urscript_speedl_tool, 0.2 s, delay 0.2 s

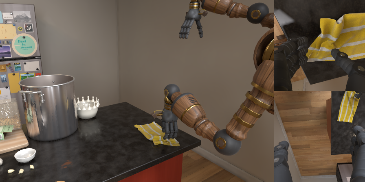R 324 53 1328, 0 100 0, -83 0 -56, 126, tips 0 -75 145, 23 74 147, 0 74 147, -23 74 147. L 152 535 1043, -7 99 9, -28 -11 95, 48, tips 0 34 145, 23 -31 146, 0 -32 147, -23 -32 147. Camera 1514, 0 28 96, 100 0 0

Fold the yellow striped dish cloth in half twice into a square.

speedl(in_tool([0.010, 0.000, -0.006, 0.00, 0.00, 0.00]), a=5) # right
rq_move(0) # right
set_thumb([0.000, 0.000, 0.000]) # right
set_index([0.000, 0.000, 0.000]) # right
set_middle([0.000, 0.000, 0.000]) # right
set_ring([0.000, 0.000, 0.000]) # right
speedl(in_tool([0.081, 0.121, 0.029, 0.15, -0.06, -0.04]), a=5) # left
rq_move(162) # left
set_thumb([0.000, -0.005, -0.001]) # left
set_index([0.000, 0.000, 0.000]) # left
set_middle([0.000, 0.008, -0.003]) # left
set_ring([0.000, 0.000, 0.000]) # left
